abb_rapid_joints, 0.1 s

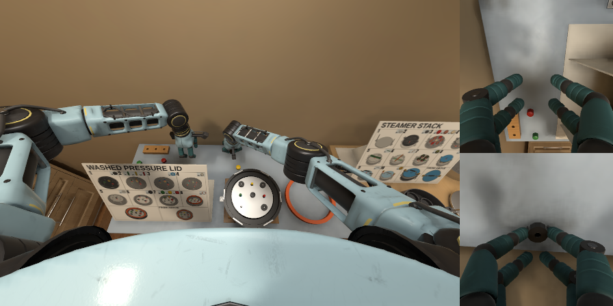R joints 55 -4 -90 37 54 -54 -43, 553 -10 22, 24 2 -97, -8 100 0, 21, tips 18 -17 131, 19 20 132, -19 12 130, -19 -13 130. L joints 81 42 -107 98 79 -69 58, 460 171 156, 0 0 -100, -100 3 0, 34, tips 18 25 131, 19 -25 131, -19 -25 131, -19 25 131. Torso joints 907. Base. Head 0 60. Camera 121 1 730, 49 0 -87, 0 -100 0
T_ROB_R: MoveAbsJ [55.1,-3.7,-89.8,36.6,54.2,-54.3,-42.8], vmax, fine, tool0;
T_ROB_R: g_MoveTo 20.9;
T_ROB_R: Set_thumb [18.3,-16.7,131.3];
T_ROB_R: Set_index [18.6,20.4,131.8];
T_ROB_R: Set_middle [-18.6,11.7,130.2];
T_ROB_R: Set_ring [-18.6,-12.8,130.0];
T_ROB_L: MoveAbsJ [81.0,41.7,-106.6,98.2,79.2,-68.9,57.9], vmax, fine, tool0;
T_ROB_L: g_MoveTo 34.1;
T_ROB_L: Set_thumb [18.3,25.3,130.9];
T_ROB_L: Set_index [18.6,-25.0,131.2];
T_ROB_L: Set_middle [-18.6,-24.5,130.8];
T_ROB_L: Set_ring [-18.6,24.7,130.9];
Set_torso [907.1];
Set_base [0.0,0.0,0.0];
Set_head [0.0,60.3];

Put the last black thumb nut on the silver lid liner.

T_ROB_R: MoveAbsJ [55.5,-2.8,-89.8,38.6,54.0,-55.1,-41.9], vmax, fine, tool0;
T_ROB_R: g_MoveTo 5.0;
T_ROB_R: Set_thumb [18.2,-7.7,127.8];
T_ROB_R: Set_index [18.6,5.0,126.3];
T_ROB_R: Set_middle [-18.6,3.3,126.4];
T_ROB_R: Set_ring [-18.6,-4.8,126.2];
T_ROB_L: g_MoveTo 33.9;
T_ROB_L: Set_thumb [18.3,26.0,131.0];
T_ROB_L: Set_index [18.6,-24.9,131.3];
T_ROB_L: Set_middle [-18.6,-24.2,131.2];
T_ROB_L: Set_ring [-18.6,24.5,131.0];
Set_base [0.2,0.2,0.0];
